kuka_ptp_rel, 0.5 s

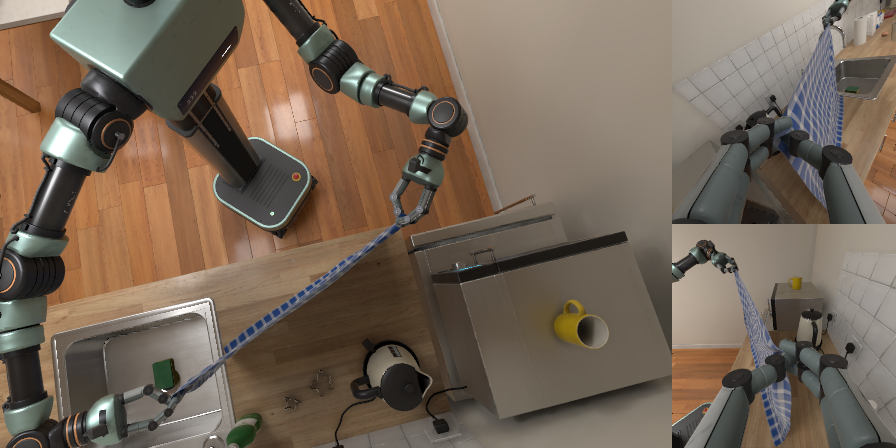R joints 3 81 44 153 -90 -6, 459 -644 417, 66 68 -32, 72 -69 2, 0, tips 0 5 141, 12 3 147, -12 4 147. L joints 55 -9 59 61 -87 1, 677 -65 436, 13 -93 -34, -91 3 -42, 0, tips 0 2 144, 12 1 144, -12 -2 147. Torso joints 932. Camera 627 -266 1225, -9 14 -99, 85 52 0

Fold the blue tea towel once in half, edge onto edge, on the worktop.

R: PTP_REL {A1 1.94, A2 4.27, A3 0.31, A4 -3.06, A5 -8.04, A6 2.05}
L: PTP_REL {A1 3.64, A2 1.52, A3 -4.03, A4 4.95, A5 -9.25, A6 2.68}
